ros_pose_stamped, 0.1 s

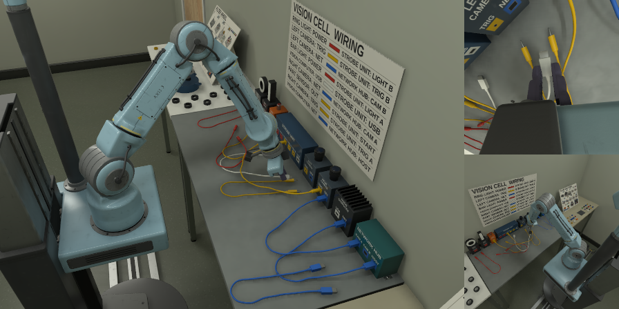R 587 15 64, 37 -16 -92, -40 -92 0, 15. Base. Camera 164 -847 863, 22 76 -61, 96 -29 -1
pose: {position: {x: 0.5875, y: 0.0153, z: 0.0641}, orientation: {x: 0.958, y: -0.201, z: 0.200, w: 0.042}}
gripper: {position: 0.0145}
base: {forward: 0.0000, left: 0.0000, turn_left: 0.000}

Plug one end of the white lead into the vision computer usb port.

pose: {position: {x: 0.5878, y: -0.0163, z: 0.0651}, orientation: {x: 0.955, y: -0.217, z: 0.199, w: 0.045}}
gripper: {position: 0.0004}
